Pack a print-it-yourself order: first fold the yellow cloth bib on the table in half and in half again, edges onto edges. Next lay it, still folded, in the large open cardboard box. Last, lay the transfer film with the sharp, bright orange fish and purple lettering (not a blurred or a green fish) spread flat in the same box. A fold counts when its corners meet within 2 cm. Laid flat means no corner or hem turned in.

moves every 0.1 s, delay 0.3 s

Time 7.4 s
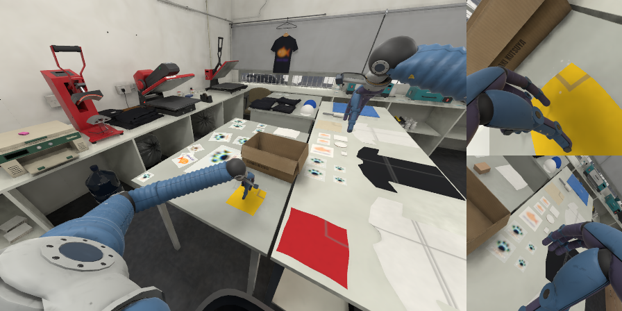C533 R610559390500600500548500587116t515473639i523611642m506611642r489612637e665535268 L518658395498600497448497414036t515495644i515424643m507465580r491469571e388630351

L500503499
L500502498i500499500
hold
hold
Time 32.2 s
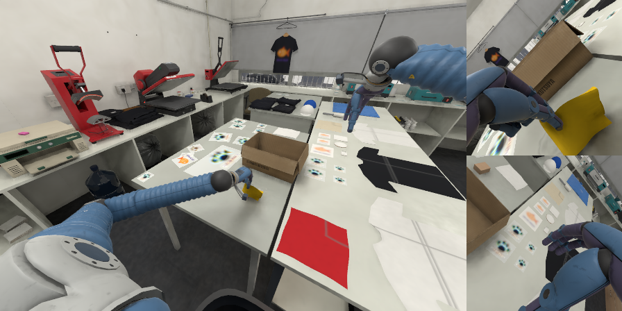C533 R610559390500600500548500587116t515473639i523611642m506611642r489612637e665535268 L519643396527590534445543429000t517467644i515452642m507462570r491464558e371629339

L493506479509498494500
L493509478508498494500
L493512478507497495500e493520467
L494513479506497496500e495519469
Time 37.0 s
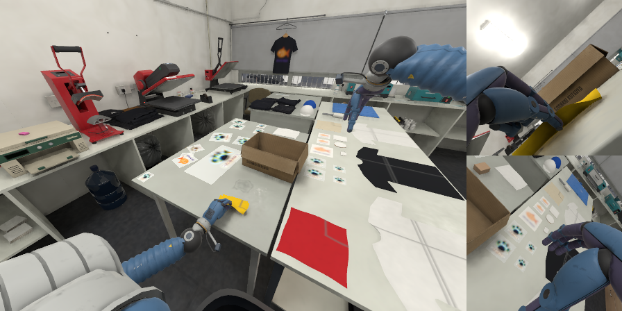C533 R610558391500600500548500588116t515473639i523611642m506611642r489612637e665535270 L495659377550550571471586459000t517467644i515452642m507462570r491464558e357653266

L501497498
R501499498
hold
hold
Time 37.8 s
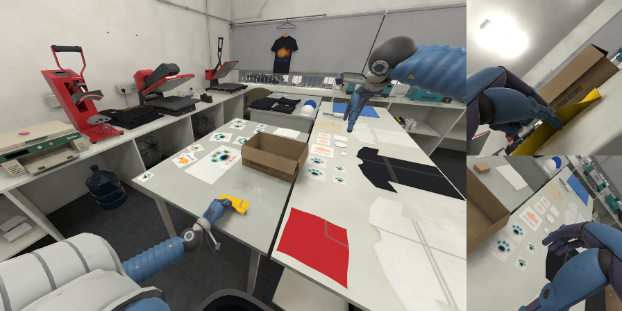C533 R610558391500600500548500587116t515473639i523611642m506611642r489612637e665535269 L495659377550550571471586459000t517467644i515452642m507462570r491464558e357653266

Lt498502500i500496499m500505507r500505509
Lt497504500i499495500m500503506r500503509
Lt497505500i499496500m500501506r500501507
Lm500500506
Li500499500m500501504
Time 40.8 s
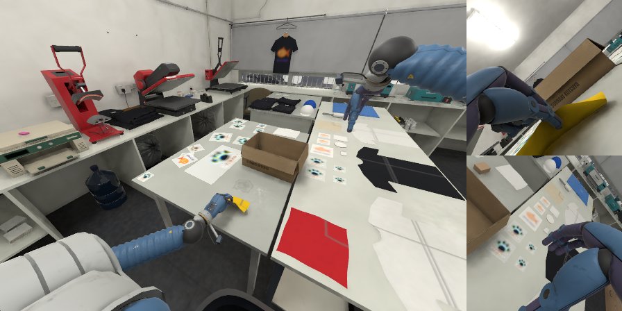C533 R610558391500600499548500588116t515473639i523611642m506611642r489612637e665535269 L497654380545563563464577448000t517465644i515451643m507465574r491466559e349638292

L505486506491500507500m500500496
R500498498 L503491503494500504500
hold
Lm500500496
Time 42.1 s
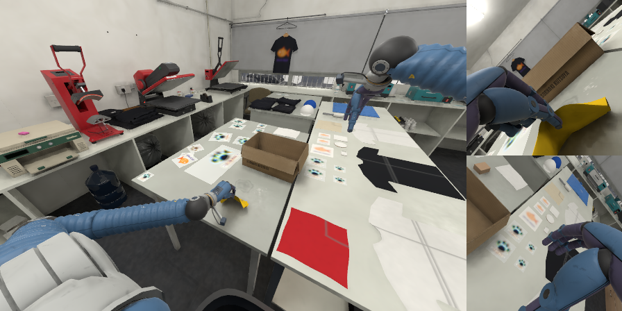C533 R610558390500600500548500587116t515473639i523611642m506611642r489612637e665535269 L499647384534580549454559434000t517464644i515451644m507465571r491464558e349619320

L503484504496501503500
L502489501
L501494499499500501500
hold
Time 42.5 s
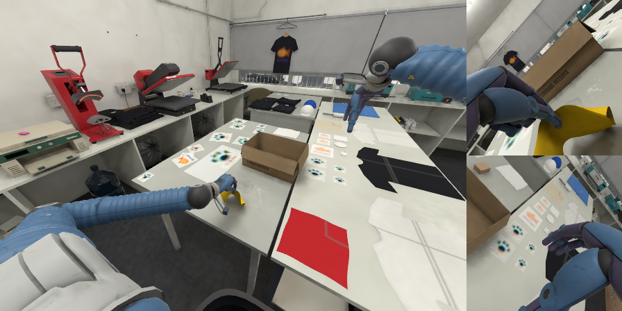C533 R610559390500600500548500587116t515473639i523611642m506611642r489612637e665535269 L500641386529586542451552430000t517464644i515451644m507465571r491464558e352614328

L500498499500500500500
hold
hold
hold
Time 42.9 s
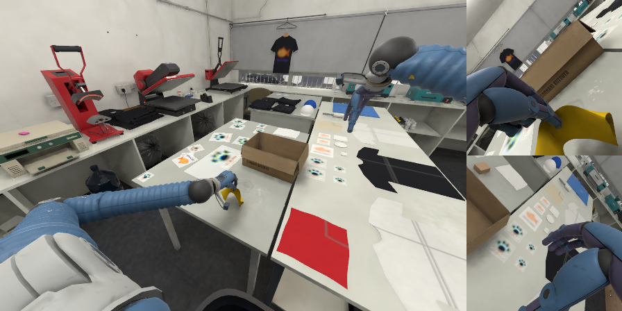C533 R610559390500600500548500587116t515473639i523611642m506611642r489612637e665535269 L501639387528587541450550429000t517464644i515451644m507465571r491464558e352613329

hold
hold
hold
hold
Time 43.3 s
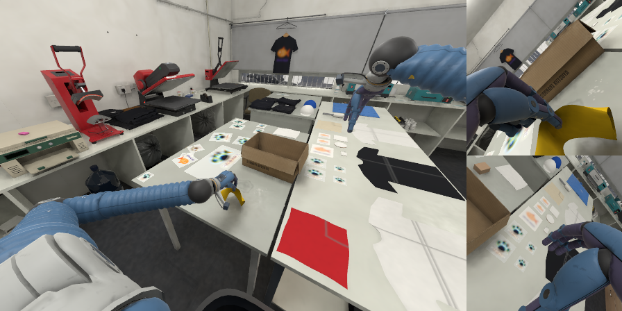C533 R610559390500600500548500587116t515473639i523611642m506611642r489612637e665535268 L501639387529587541450550429000t517464644i515451644m507465571r491464558e352613328

hold
hold
hold
L502502501497500502500
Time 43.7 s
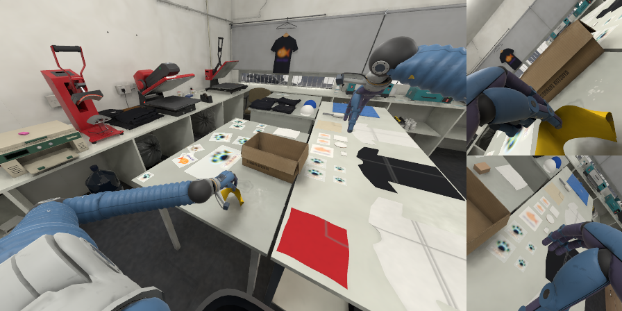C533 R610559390500600500548500587116t515473639i523611642m506611642r489612637e665535269 L501639387529587541450550429000t517464644i515451644m507465571r491464558e352613329

L504506503493500505500
L506508507490500507500
L508509510488500509500
L510508513486500510500
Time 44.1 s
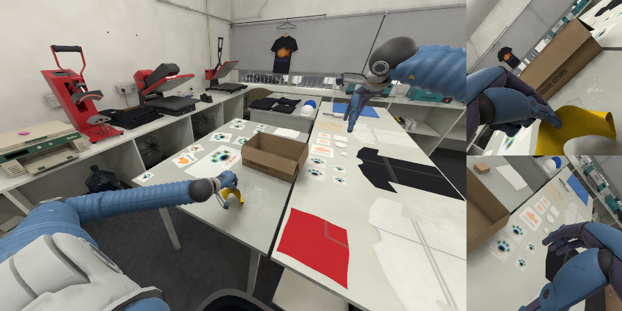C533 R610559390500600500548500587116t515473639i523611642m506611642r489612637e665535269 L501641388526589537449545427000t517464644i515451644m507465571r491464558e354614331

L512507514485500511500
L513507515485500511500
L513508516485500511500m500500496
L513509516485500510500
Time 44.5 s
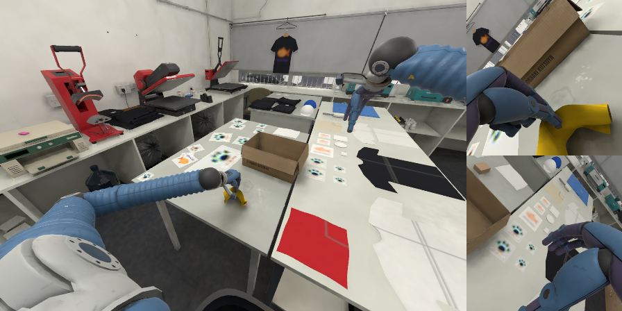C533 R610559390500600500548500587116t515473639i523611642m506611642r489612637e665535268 L504646392512598518444522420000t517464644i515451644m507465571r491464558e364618340

L512508514487500509500
L507504508493500506500m500499497
L502500502498500502500
L500497499500500500500
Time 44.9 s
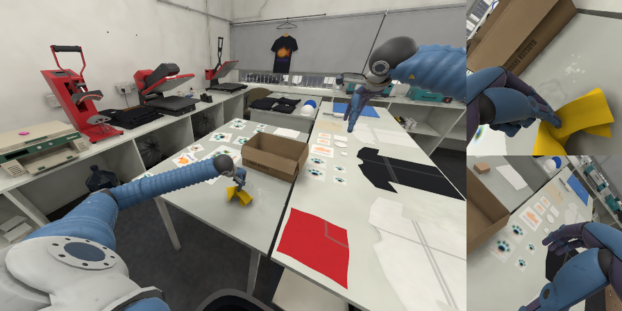C533 R610559390500600500548500587116t515473639i523611642m506611642r489612637e665535268 L509651398498600496443496418000t517464644i515450644m506465570r491464558e379623350

Lm501499497
hold
hold
L499493498502500499500m500499497
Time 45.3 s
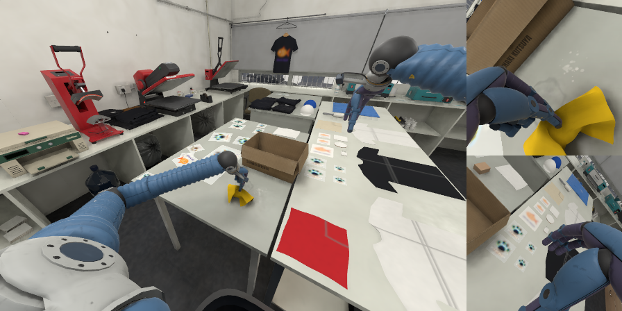C533 R610558390500600500548500587116t515473639i523611642m506611642r489612637e665535268 L509651399496600494443493418000t517464644i515450644m506465569r491464558e381623351

L498488496503500498500
L497485495505500496500
L498485494507500495500e488493496
L497487494507500495500
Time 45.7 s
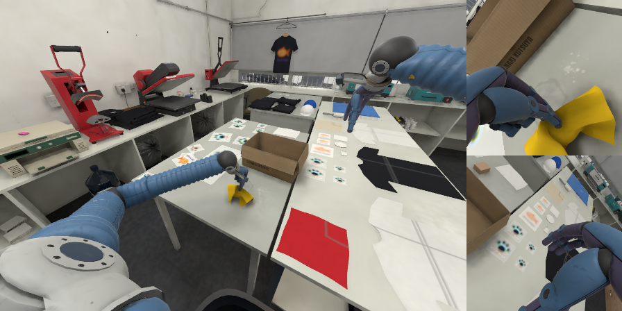C533 R610559390500600500548500588116t515473639i523611642m506611642r489612637e665535268 L508649398497600497443496418000t517464644i515450644m506464568r491464558e379623351

L498489495506500496500
L499493497
L500496498501500499500
hold
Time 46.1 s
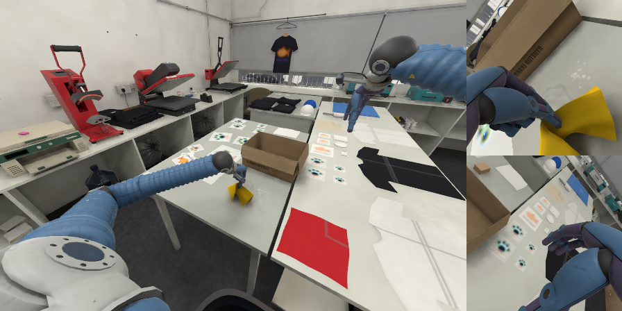C533 R610558390500600500548500587116t515473639i523611642m506611642r489612637e665535268 L508644397504600506443507418000t517464644i515450644m506464568r491464558e374619349

hold
hold
hold
hold
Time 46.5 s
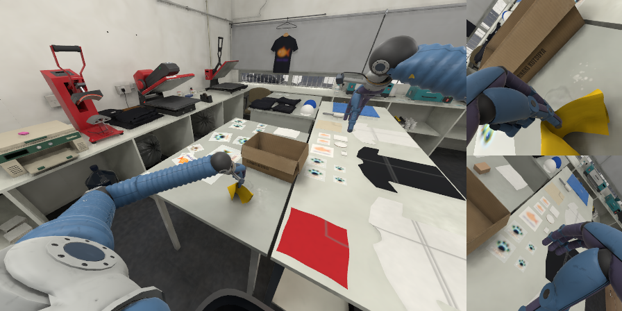C533 R610558390500600500548500587116t515473639i523611642m506611642r489612637e665535268 L508644397505600507443509418000t517464644i515450644m506464568r491464558e373619348

hold
L499494497501500500500
L498491495502500499500
L498490494502500498500
L498491494502500499500
L498492495
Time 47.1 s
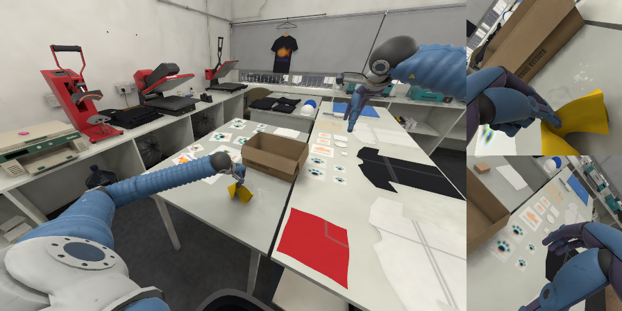C533 R610558390500600500548500587116t515473639i523611642m506611642r489612637e665535268 L507642396506599508443510418000t517464644i515450644m506464568r491464558e372618348

L498494497
hold
L500498498
hold
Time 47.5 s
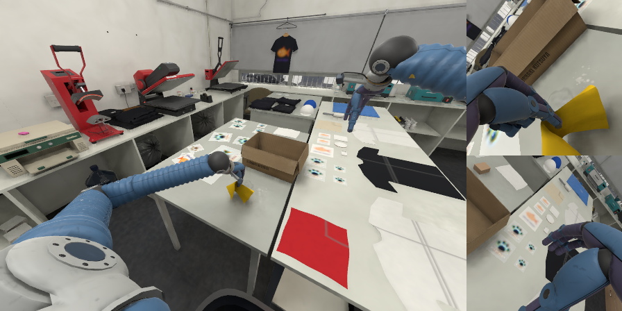C533 R610558390500600500548500587116t515473639i523611642m506611642r489612637e665535268 L506640395507599510443512419000t517464644i515450644m506464568r491464558e371617347

hold
hold
hold
hold
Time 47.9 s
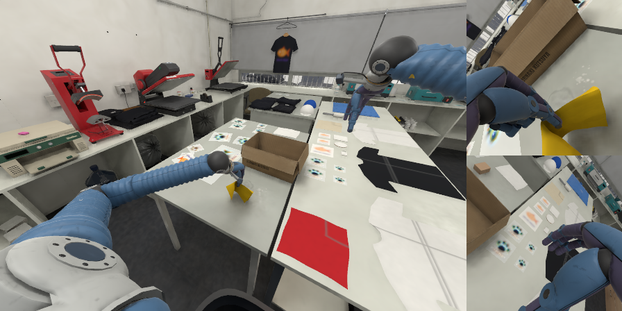C533 R610558390500600500548500587116t515473639i523611642m506611642r489612637e665535268 L506640395507599510443512418000t517464644i515450644m506464568r491464558e371617347

L502498500496500502500
L503498502492500505500
L503498504490500507500
L504499503489501508500
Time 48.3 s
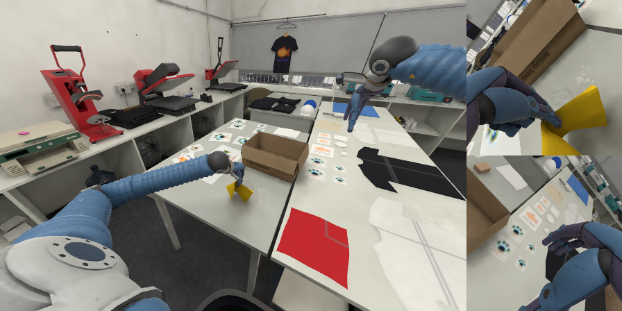C533 R610558390500600500548500587116t515473639i523611642m506611642r489612637e665535268 L507640395506600508443510418000t517464644i515450644m506464568r491464558e372617348

L504499503489501508500
L503498502491500507500
L502498500495500504500
L501498499498500502500t501467493
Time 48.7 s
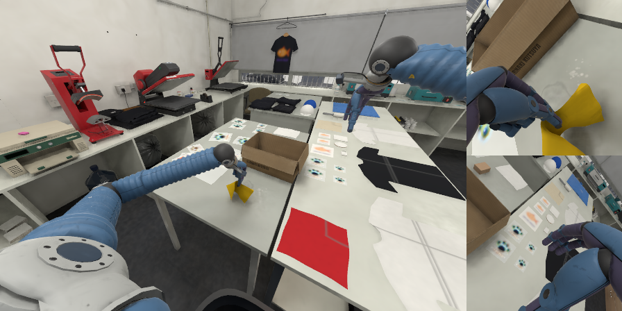C533 R610558390500600500548500587116t515473639i523611642m506611642r489612637e665535268 L507640396495600492443490419000t517463644i515450644m506464568r491464558e380618354

hold
hold
hold
hold
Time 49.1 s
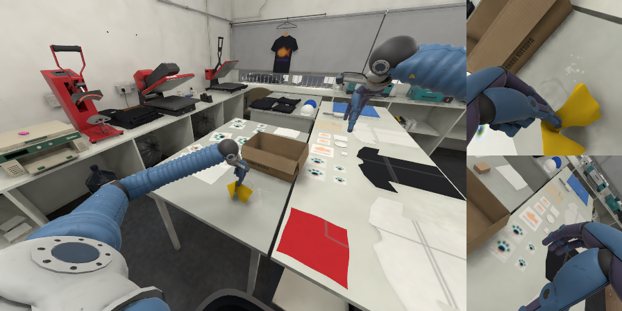C533 R610558390500600500548500587116t515473639i523611642m506611642r489612637e665535268 L507640396491599487443484419000t517463644i515450644m506464568r491464558e383618356

hold
L500499500
hold
hold
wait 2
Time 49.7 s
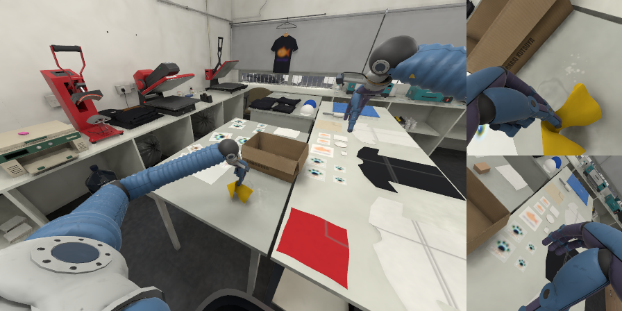C533 R610558390500600500548500587116t515473639i523611642m506611642r489612637e665535268 L507640396491599487443484419000t517463644i515450644m506464568r491464558e383618356

hold
hold
L500496498499503496500
L500494498497505492500
L499493499496508489500
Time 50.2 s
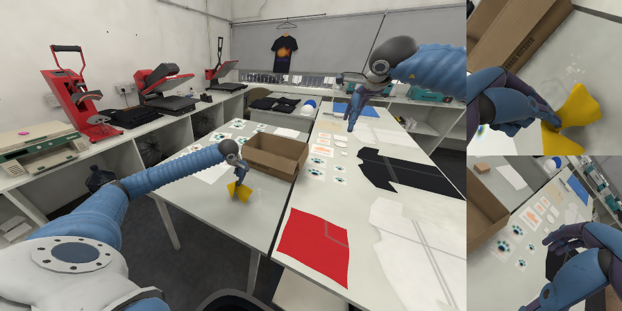C533 R610558390500600500548500588116t515473639i523611642m506611642r489612637e665535268 L507640396491599487443484419000t517463644i515450644m506464568r491464558e383618356

L499493499495510487500
L499493499494510485500
L500493499494510485500
L500493500494510485500
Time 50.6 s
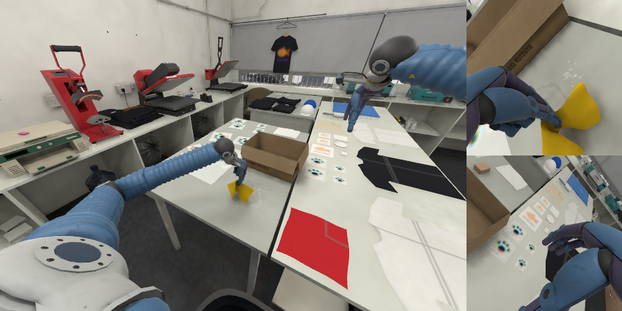C533 R610558390500600500548500587116t515473639i523611642m506611642r489612637e665535268 L508639396501599483434488425000t517463644i515450644m506464568r491464558e377617352

L501492500494511485500
L500492500494510485500
L500493500494510486500
L500495499495508488500
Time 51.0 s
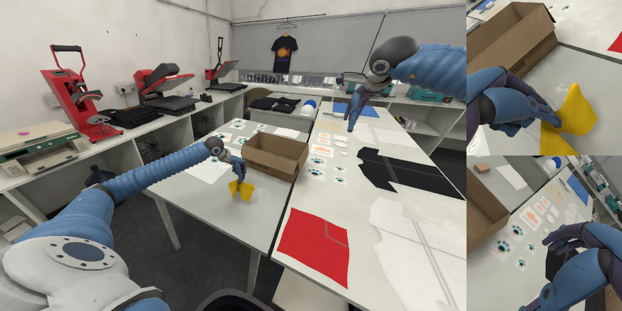C533 R610558390500600500548500587116t515473639i523611642m506611642r489612637e665535268 L509636396519594473422498437000t516463644i515450644m506464568r491464558e371617347

L501496499497505491500
L500497499
L500498498499501499500
L501498498
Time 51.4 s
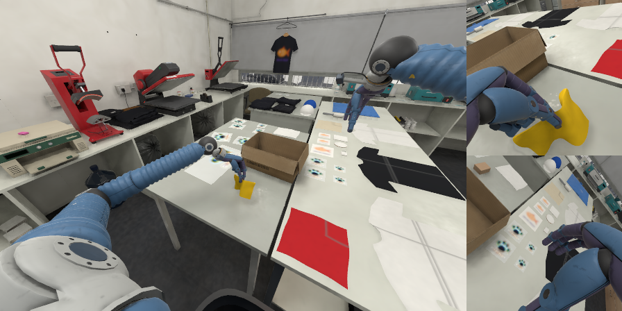C533 R610558390500600500548500587116t515473639i523611642m506611642r489612637e665535268 L509634396532587463415509447000t516463644i515450644m506464568r491464558e369620344

hold
hold
hold
hold
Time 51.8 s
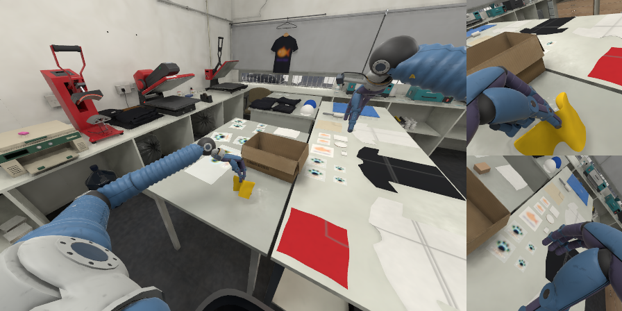C533 R610558390500600500548500587116t515473639i523611642m506611642r489612637e665535268 L510633396534586462415510449000t516463644i515450644m506464568r491464558e370620344

hold
L501499498504503500500
L502500497508507500500
L503501496511510500500
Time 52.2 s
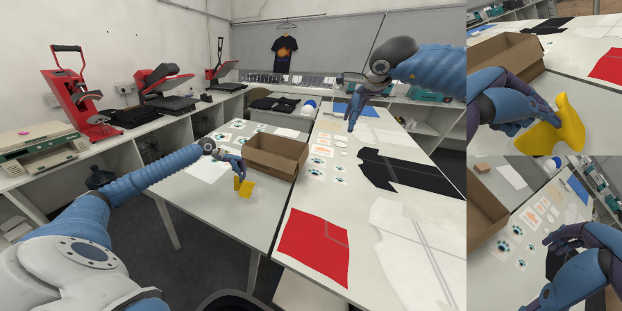C533 R610558390500600500548500587116t515473639i523611642m506611642r489612637e665535268 L510633396534586461415510449000t516463644i515450644m506464568r491464558e370620344

L504502495512511500500
L505502495513512499500
L504502495513512499500
L503503495514512500500
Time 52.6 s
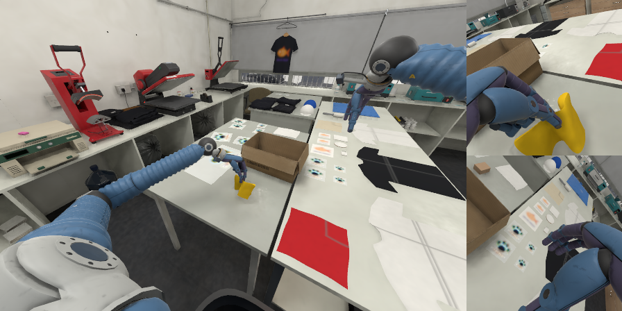C533 R610558390500600500548500587116t515473639i523611642m506611642r489612637e665535268 L510634395530590469410516460000t516463644i515450644m506464568r491464558e371621344

L503503495514512500500
L504502495513513500500
L504502495513512500500
L503502496510509500500
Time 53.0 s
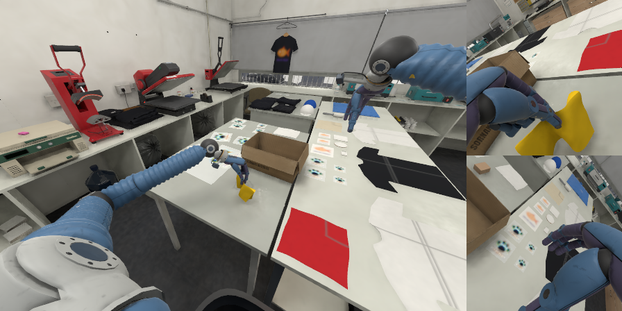C533 R610558390500600500548500587116t515473639i523611642m506611642r489612637e665535268 L511637394526595482405522480000t516463644i515450644m506464568r491464558e372622344

L502501496507507500500
L501500497504504500500
hold
hold
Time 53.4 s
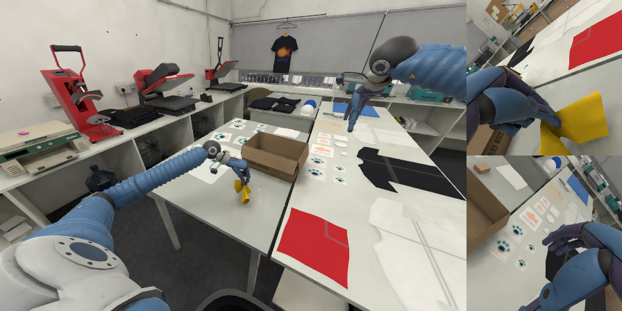C533 R610558390500600500548500587116t515473639i523611642m506611642r489612637e665535268 L513639394524597494403524499000t516463644i515450644m506464568r491464558e373623345

hold
hold
hold
hold
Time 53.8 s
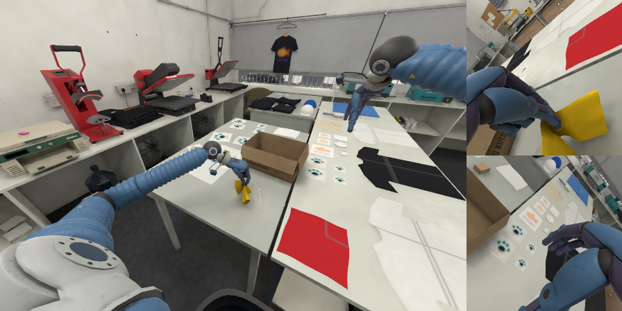C533 R610558390500600500548500587116t515473639i523611642m506611642r489612637e665535268 L513639394524597496403524502000t516464644i515450644m506464568r491464558e373623345

L499501498502499499500
L498505497504499498500
L493507494503499497500
L489506492501500495500
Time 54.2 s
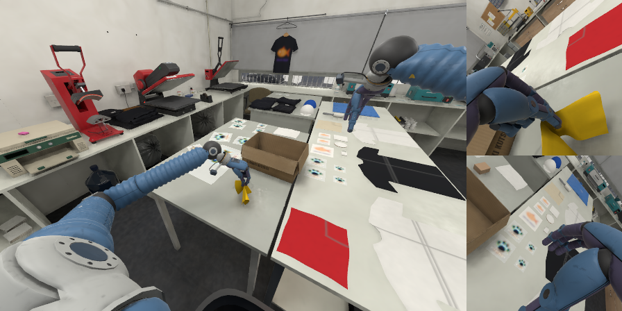C533 R610558390500600500548500587116t515473639i523611642m506611642r489612637e665535268 L513639394524597496403524502000t516464644i515450644m506464568r491464558e372623344

L484504491500500494500
L481504490500500493500
L479504490500500492500
L478504491500500491500
